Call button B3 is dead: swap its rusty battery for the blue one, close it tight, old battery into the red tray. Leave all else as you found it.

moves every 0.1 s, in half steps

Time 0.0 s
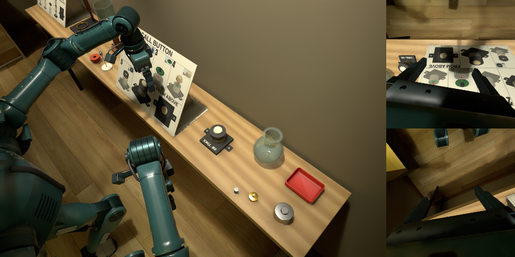C554 R461672318499600501450499587110e476639248 L443650410500600500450500587110e376627422

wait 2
L498500499 B501499500
B502498501
L496500500 B502498502
L494500500 B503497502
L491500501500502500500 B504497502
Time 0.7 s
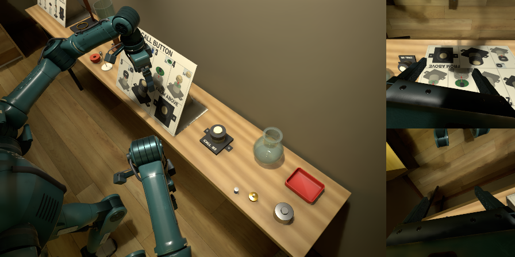C554 R462672318499600501450499586110e478639249 L443650410500600500450500586110e376627422

L492500499 B505496502
L492500499 B506495503
L489500500 B506494504
L489500500500502500500 B507493504
L487500501 B507493504
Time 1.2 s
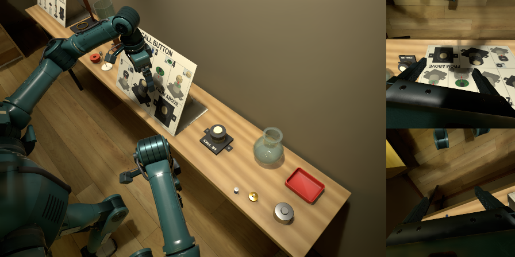C554 R466672318499600501449499586110e482639249 L443650410500600500450500587110e376627422

L485500500500502500500 B508493504
L486502498e483494506 B509492505
L484500498500502500500 B510491505
L483498499500502500500 B510491506
L483498499500504500500 B510491506
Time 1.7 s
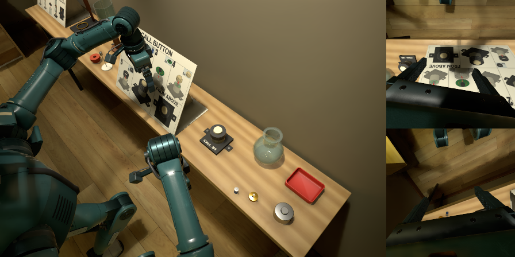C554 R472672319499600501447499585110e489639250 L443650410500600500450499587110e376627423

L480500500 B511490506
L480502500 B512489506
L480500500499502502500 B512489507
L478500499499504502500 B512489507
L478500499500504500500 B512489507
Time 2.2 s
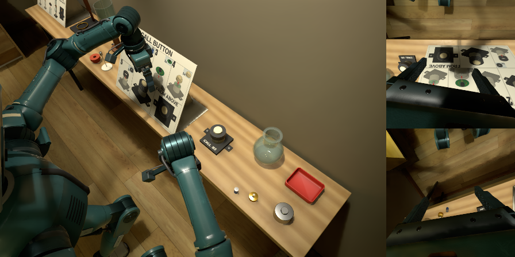C554 R480672320499600500445499584110e499639251 L443650410499600500450500587110e377628423

L478500499e478498505 B513489507
L478500499500502500500e476494504 B513488507
L478500499500504500500 B513488507
L476500500 B513488507
L476500499500502500500 B513488507
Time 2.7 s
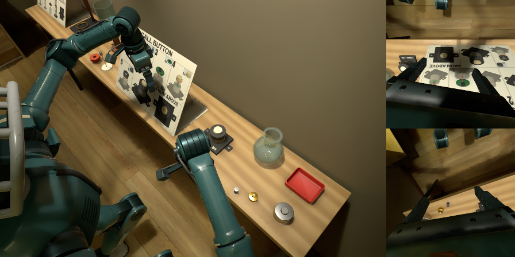C554 R488672321499600500443499582110e509639253 L444650410500600501450499587110e377627422

L478500500500504500500 B513488507
L479500498 B513488508
L478500500499502502500 B513488508
L478500500499502502500e477496502 B513488507
L479500498500504500500 B513489507
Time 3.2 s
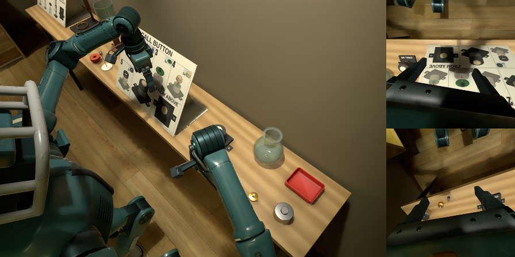C554 R496672323499600500441499581110e519639255 L444650410499600500450499587110e377628421

L478500500 B513489507
L478500502498502499500 B512489507
L481500501500502500500 B512489506
L480500498500504500500 B511490506
L480500498 B511490506
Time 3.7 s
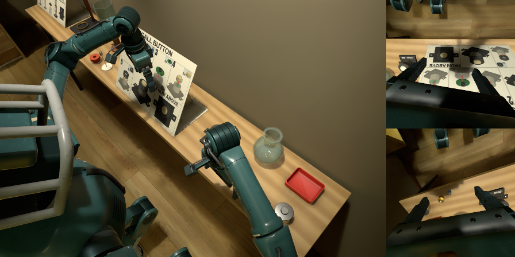C554 R504672324499600500439499579110e528639257 L444650410500600500450500587110e377628420

L482500499499502502500e480496498 B510490506
L482500499 B510491506
L485500498500502500500 B510492505
L484500500 B509492505
L487500499500502500500 B508492504
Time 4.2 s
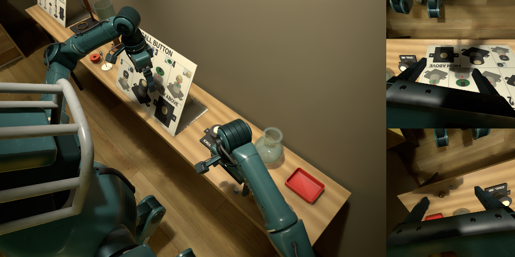C554 R510672326499600500437499578110e536639259 L444650410500600500450500587110e377628418

L487498499 B507493504
L488500500500502500500 B507494504
L490500501500502500500 B506495504
L491500499 B506495503
L491500499500502500500 B505496502
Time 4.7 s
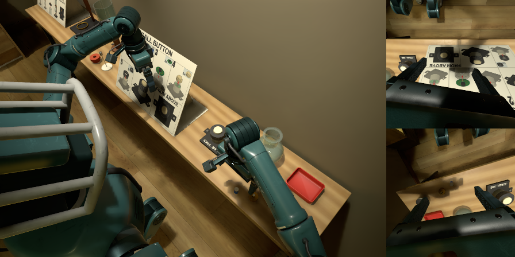C554 R514672327499600500436499577110e541639261 L444650410500600500450500587110e377628417

L493500500 B504496502
L496500500 B503497502
L496500500
B501499501
hold
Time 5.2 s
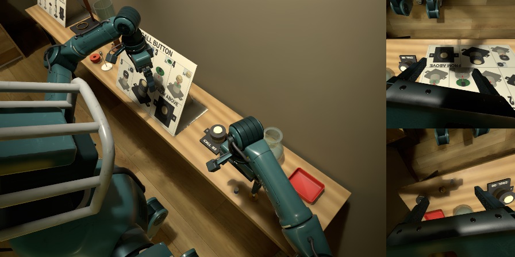C554 R516672327499600500436499577110e543639261 L444650410500600500450500587110e377629417

hold
hold
hold
R497502512500508500464e500488507
R494504525500518500500e498474515
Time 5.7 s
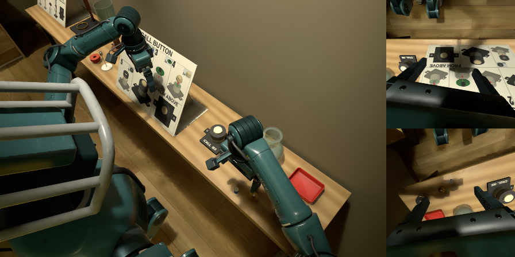C554 R516672329499600500439499579104e543638262 L444650410500600500450500587110e377629416

R490506540500528500500e495464532
R488508551500536500500e492466540
R487508556500540500500e491484546
R489510554500540500500e488496551
R490510552500538500500
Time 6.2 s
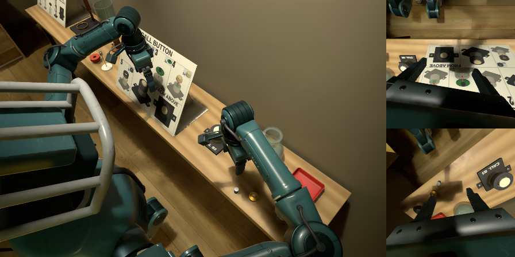C554 R513674342499600500468500595074e541632273 L444650410500600500450500587110e377629417

R490510555501538498500
R489508554503538499500
R489508554502540501500
R490508552500540500500
R490508552500538500500
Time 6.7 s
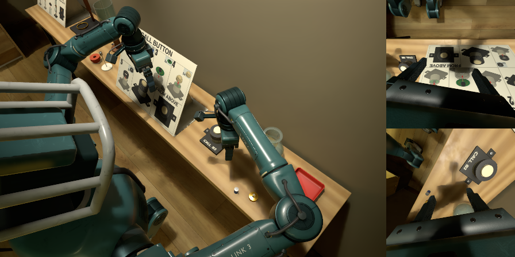C554 R510676356500600500503500600074e536632286 L444650410500600500450500587110e377629416

R489508554501538498500
R489510554501540498500
R487510556500540500500
R487510556502538501500
R489510554503538499500
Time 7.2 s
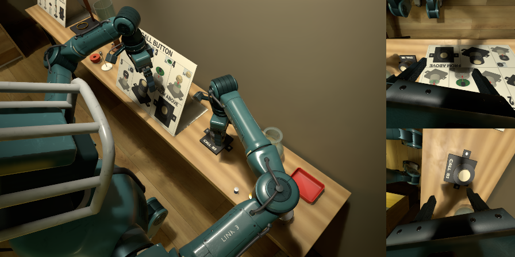C554 R506679370500600500538500593074e529632298 L444650410500600500450500587110e377629416

R490510552501538498500
R490514552500538500500
R490520548500534500500
R495528532501522498500
R497532517503510499500
